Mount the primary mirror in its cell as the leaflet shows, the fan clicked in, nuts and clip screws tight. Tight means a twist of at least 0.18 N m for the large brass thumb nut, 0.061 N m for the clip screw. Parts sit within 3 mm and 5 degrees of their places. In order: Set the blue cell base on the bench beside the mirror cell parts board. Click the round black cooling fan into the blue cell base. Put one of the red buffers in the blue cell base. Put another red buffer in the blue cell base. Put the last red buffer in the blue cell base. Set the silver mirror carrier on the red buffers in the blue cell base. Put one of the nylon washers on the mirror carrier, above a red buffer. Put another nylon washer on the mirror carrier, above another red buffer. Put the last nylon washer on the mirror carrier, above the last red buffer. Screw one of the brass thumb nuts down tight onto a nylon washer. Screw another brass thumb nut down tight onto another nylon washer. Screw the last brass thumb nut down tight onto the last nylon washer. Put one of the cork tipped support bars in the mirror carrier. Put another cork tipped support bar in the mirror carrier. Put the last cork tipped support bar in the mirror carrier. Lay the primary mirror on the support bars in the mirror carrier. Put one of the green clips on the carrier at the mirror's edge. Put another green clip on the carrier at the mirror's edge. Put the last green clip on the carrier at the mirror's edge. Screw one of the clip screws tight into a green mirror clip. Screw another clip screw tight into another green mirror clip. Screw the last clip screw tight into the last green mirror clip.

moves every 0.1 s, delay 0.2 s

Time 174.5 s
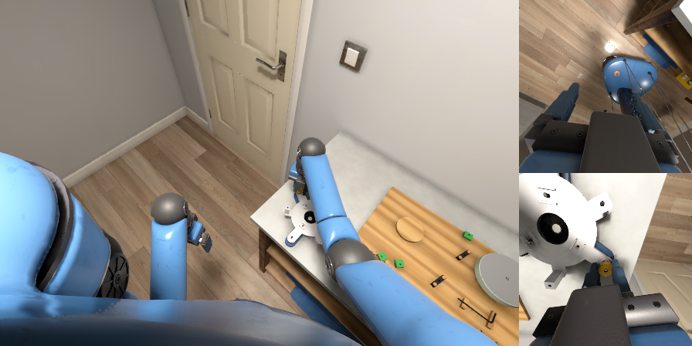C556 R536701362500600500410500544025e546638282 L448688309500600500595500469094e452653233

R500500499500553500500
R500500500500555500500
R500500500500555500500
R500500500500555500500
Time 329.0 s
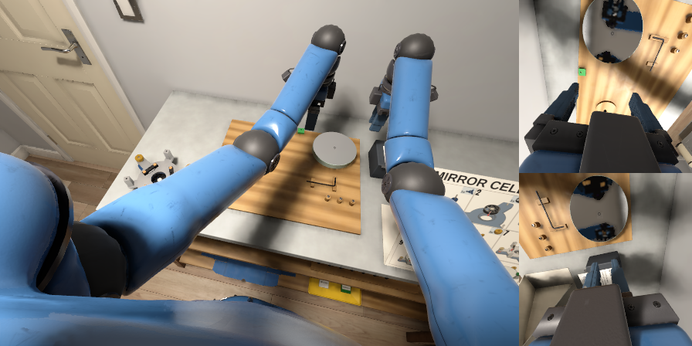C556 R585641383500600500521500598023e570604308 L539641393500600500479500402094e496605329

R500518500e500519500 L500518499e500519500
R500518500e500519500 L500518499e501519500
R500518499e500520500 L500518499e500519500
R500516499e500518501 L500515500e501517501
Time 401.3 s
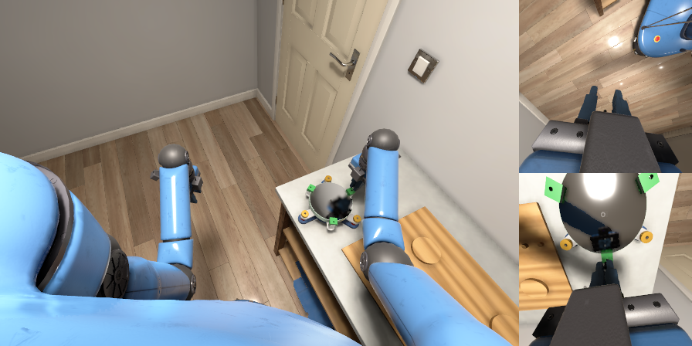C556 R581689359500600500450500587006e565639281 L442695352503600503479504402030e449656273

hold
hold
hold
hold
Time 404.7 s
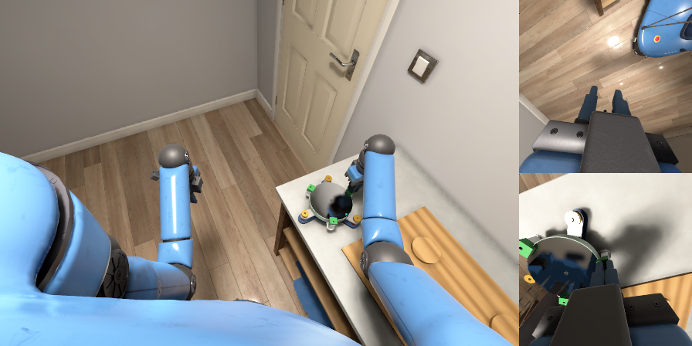C556 R581695360500600500598500522006e565639281 L442695353503600503479504402030e449656274

R500501500500557500500
R500501500500557500500
R500501500500558500500
R500501500500558500500
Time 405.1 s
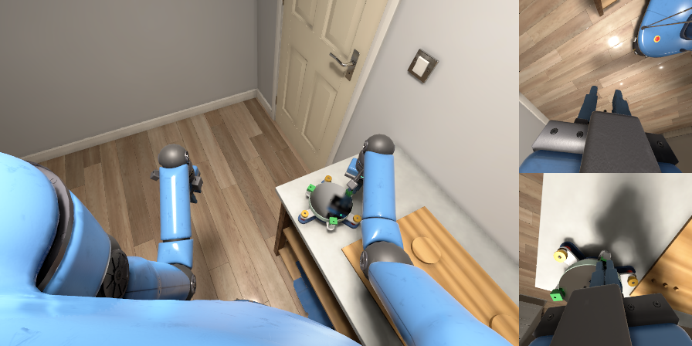C556 R581695360500600500579500439006e565639281 L442695353503600503479504402030e449656274

R500501500500557500500
R500501500500557500500
R500501500501557500500
R500501500501557500500
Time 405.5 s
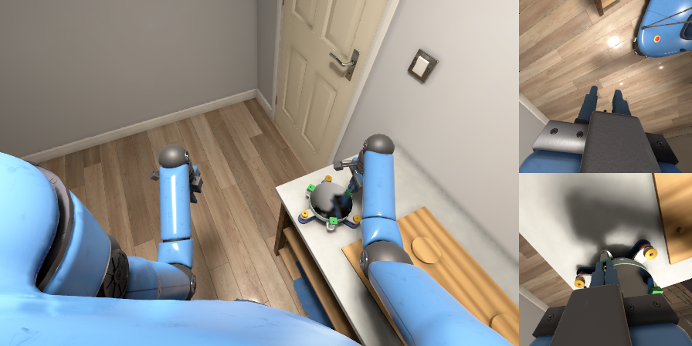C556 R581695360500600500493500400006e565638282 L442695353503600503479504402030e449656274

R500500500500557500500
R500500500500557500500
R500500500500557500500
R500500500500553500514
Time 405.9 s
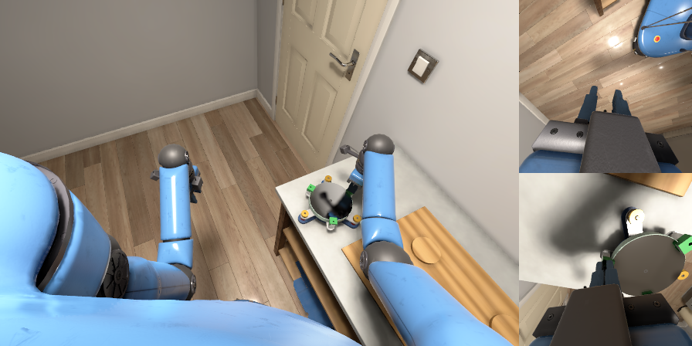C556 R581695360500600500419500441006e565638282 L442695353503600503479504402030e449656274

R500500500500533500510
R500500500500511500500
hold
hold
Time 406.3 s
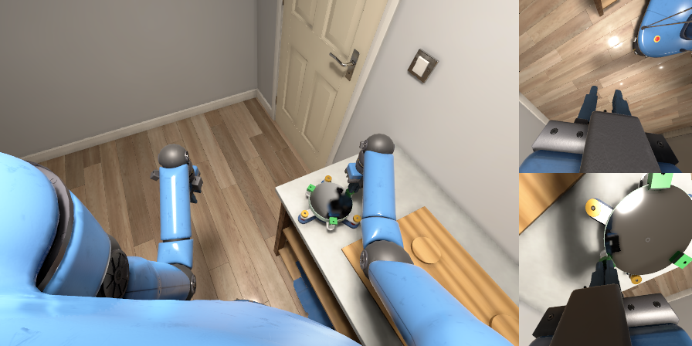C556 R581695360500600499400500499006e565638282 L442695353503600503479504402030e449656274

hold
hold
hold
R500499499500477500500
R500498499500454500500
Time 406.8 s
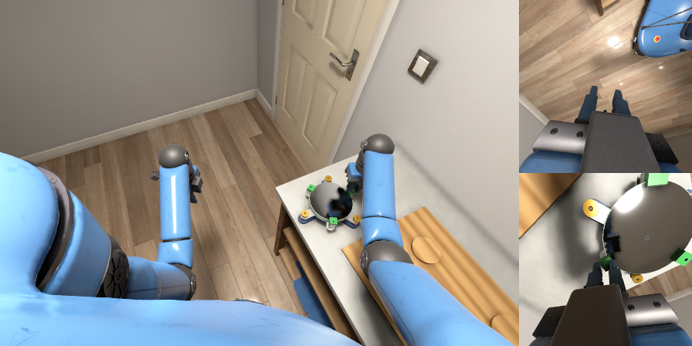C556 R581695360500600499400500499016e565638282 L442695352503600503479504402030e449656274

R500499500500447500500
R500499500500446500500
R500499500500445500500
R500500500500446500500
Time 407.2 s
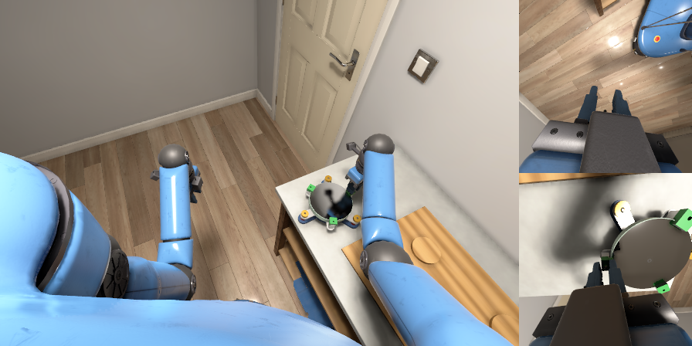C556 R581695360500600500428500431016e565638281 L442695352503600503479504402030e449656274

R500500500500446500500
R500500500500446500500
R500499500500446500500
R500499500500446500500
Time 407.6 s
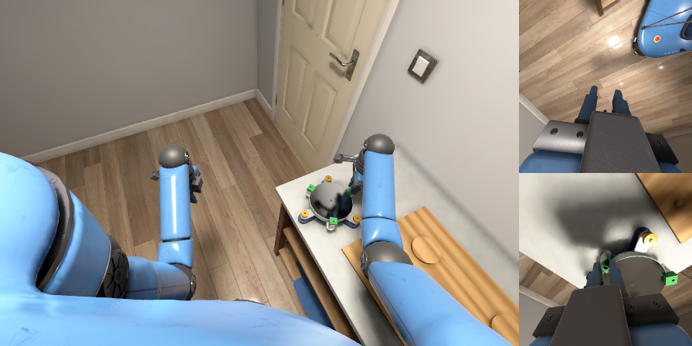C556 R581695360500600500503500400016e565639281 L442695352503600503479504402030e449656274

R500500500500445500500
R500500500500445500500
R500500500500446500500
R500499500500446500500
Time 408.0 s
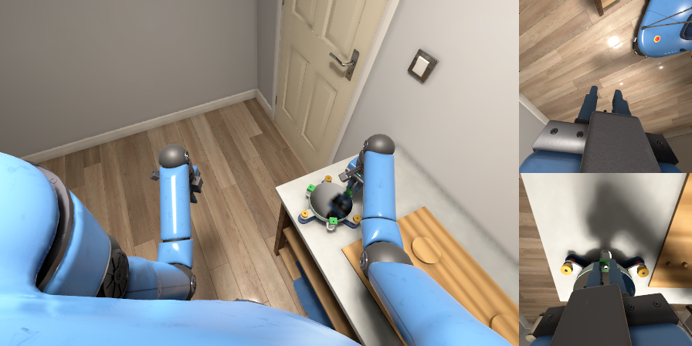C556 R581695360500600501576500435016e565639281 L442695352503600503479504402030e449656274

R500499500500446500500
R500500499500446499500
R500500499500446499500
R500500500500446500500
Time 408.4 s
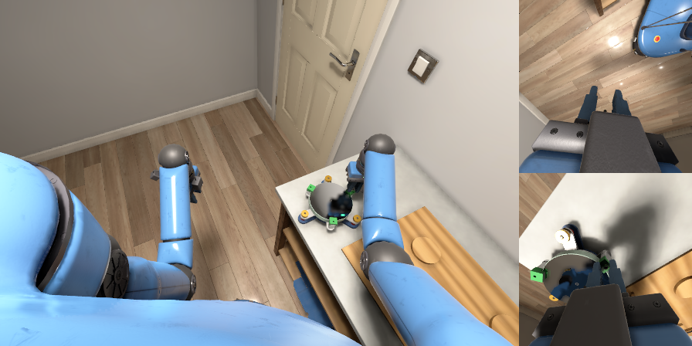C556 R581695360500600501600500502016e565638281 L442695352503600503479504402030e449656274

R500499500500445500500
R500499500500446500500
R500500500500446500500
R500500500500446500500
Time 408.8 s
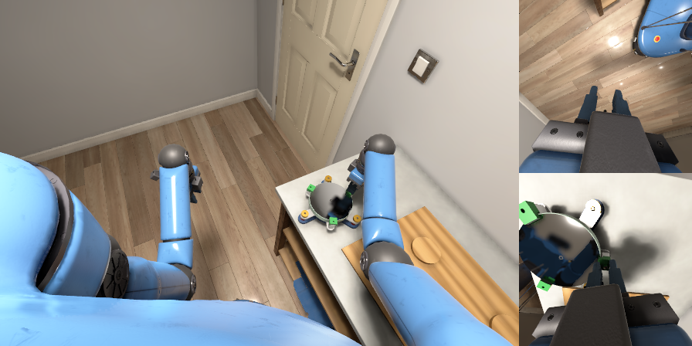C556 R581695360500600500566500575016e565639281 L442695352503600503479504402030e449656274

R500500499500446499500
R500500499500446499500
R500500500500446500500
R500500500500445500500
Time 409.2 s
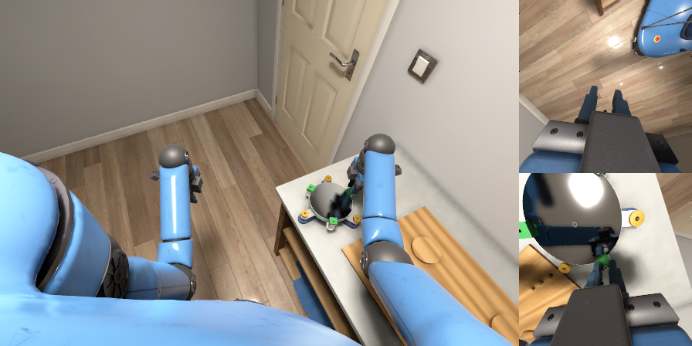C556 R581695359500600500489500599016e565638281 L442695352503600503479504402030e449656274

R500501500500445500500
R499501500500450500484
R500500500500469500500
hold
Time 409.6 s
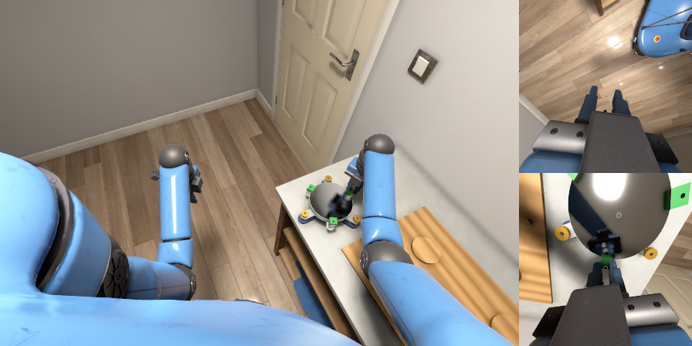C556 R581695360500600500419500559016e565638282 L442695352503600503479504402030e449656274

hold
hold
hold
R500500499500504500500
R500500499500523500500
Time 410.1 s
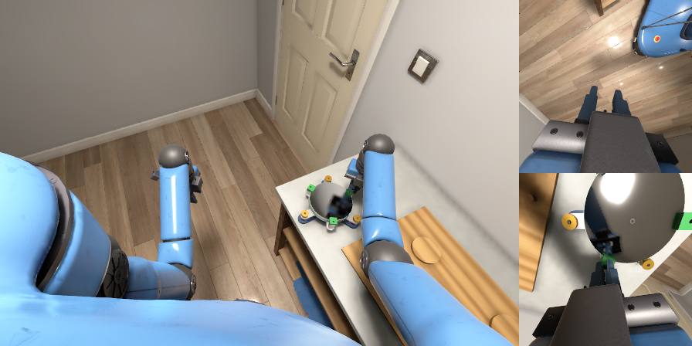C556 R581695360500600500410500544007e565638282 L442695353503600503479504402030e449656274

R500500500500543500500
R499500500500552500500
R499500500500554500500
R499500500500554500500
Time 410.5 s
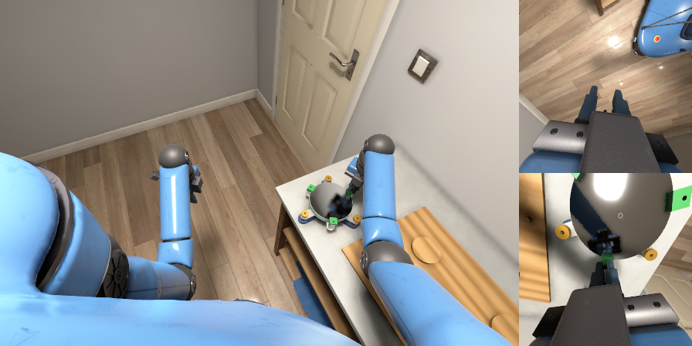C556 R581695360500600500430500571007e565638281 L442695352503600503479504402030e449656274

R499500500500554500500
R499500500500555500500
R499500500500555500500
R499500500500554501500
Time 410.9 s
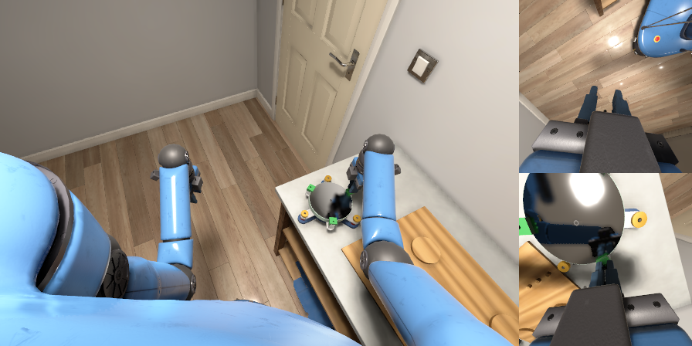C556 R581696360500600500516500599007e565638281 L442695353503600503479504402030e449656274

R499500500501554501500
R500500500501554500500
R500500500500554500500
R500500501500554500500
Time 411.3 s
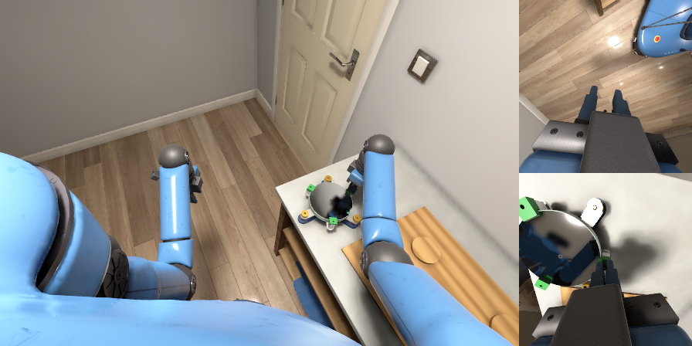C556 R581696359500600500584500555007e565639281 L442695353503600503479504402030e449656274

R500500501500554500500
R500499501500554500500
R500499501501554500500
R500499501501555500500
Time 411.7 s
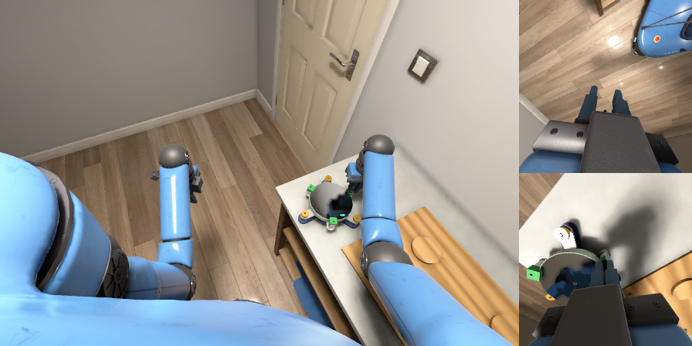C556 R581696360500600500599500485007e565638281 L442695353503600503479504402030e449656274

R500499500501555500500
R500499500501554500500
R500499500500554501500
R500499500500554501500
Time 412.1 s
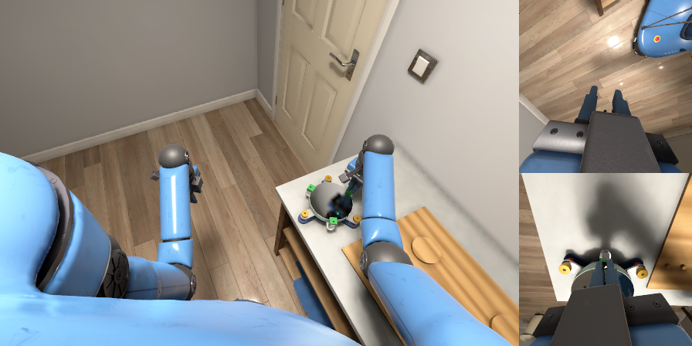C556 R581696359501600500555500417007e565639281 L442695352503600503479504402030e449656274

R500499500500554500500
R500499500500555500500
R500499500500555500500
R500499500500554500500
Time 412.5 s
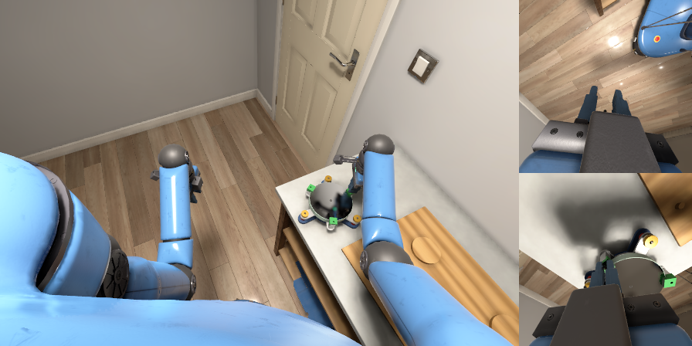C556 R581696359500600500466500406007e565638281 L442695352503600503479504402030e449656274

R500499500500554500500
R500499500500554500500
R500499500500550500514
R500499500500531500509
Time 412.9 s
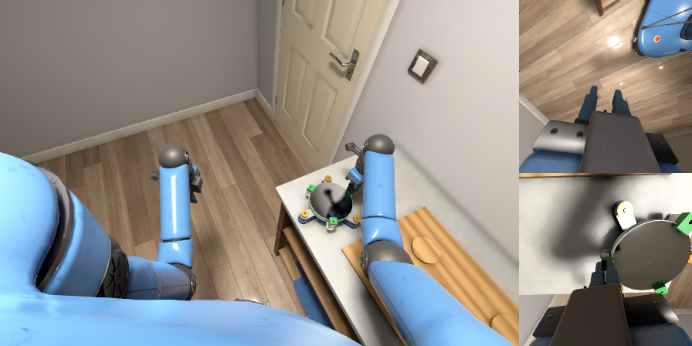C556 R581696360500600500407500462007e565638282 L442695352503600503479504402030e449656274

R500499499500511499500
R500500499
R500501499500500500500
R500500500
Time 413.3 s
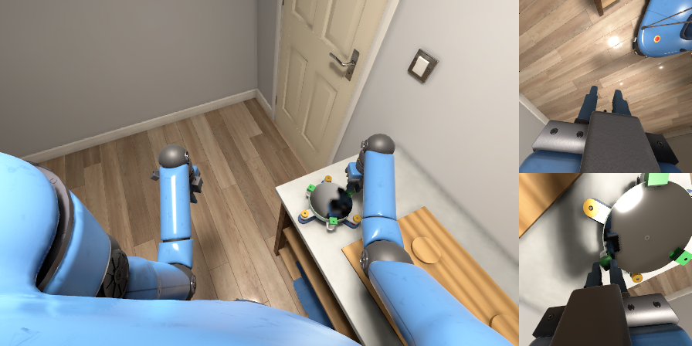C556 R581695360500600500400500500016e565638281 L442695353503600503479504402030e449656274

hold
hold
R500499500500477500500
R500498500500454500500
R500498500500446500500
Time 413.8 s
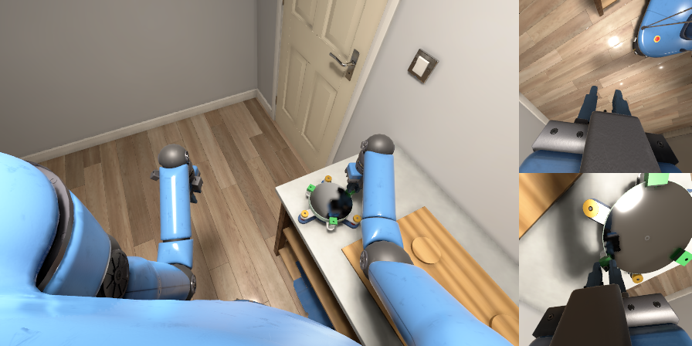C556 R581696360500600500400500495016e565638281 L442695352503600503479504402030e449656274

R500499499500445500500
R500500499500445500500
R500500500500446500500
R500499500500446500500
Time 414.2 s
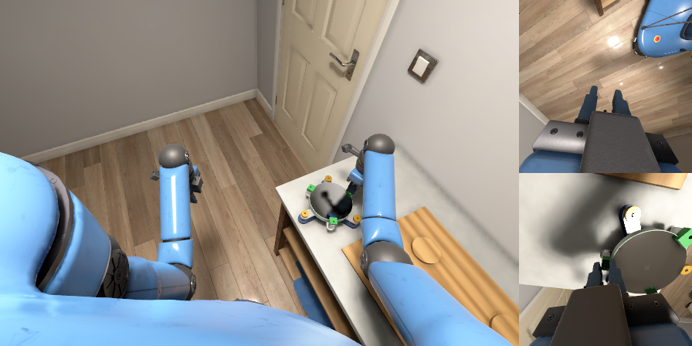C556 R581695359500600500444500417016e565639281 L442695352503600503479504402030e449656274

R500499500500446500500
R500500500500446500500
R500500500500446500500
R500499500500446500500
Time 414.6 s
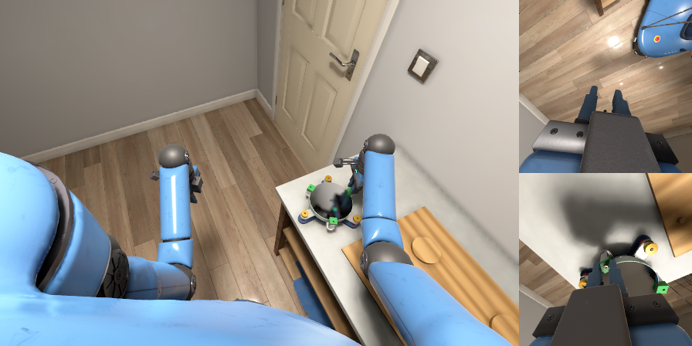C556 R581695360500600500513500401016e565639281 L442695352503600503479504402030e449656274

R500499500500446500500
R500500500500446500500
R500500499500446499500
R500500499500445499500
